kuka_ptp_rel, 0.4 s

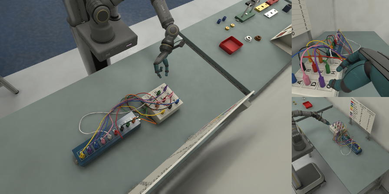R joints -84 58 -69 105 -11 44 156, 527 76 136, 72 -18 -67, -20 -98 4, 12, tips 13 22 105, 13 57 105, 5 37 62. Torso joints 577. Base. Camera 804 -329 747, -33 36 -87, 62 78 10

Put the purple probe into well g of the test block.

PTP_REL {A1 -1.54, A2 -4.01, A3 -1.45, A4 0.28, A5 -0.32, A6 3.18, A7 -2.59}
GRIP(15.3)
SET_thumb({thumb_x 0.1, thumb_y -1.6, thumb_z 0.0})
SET_index({index_x 0.1, index_y 1.6, index_z 0.0})
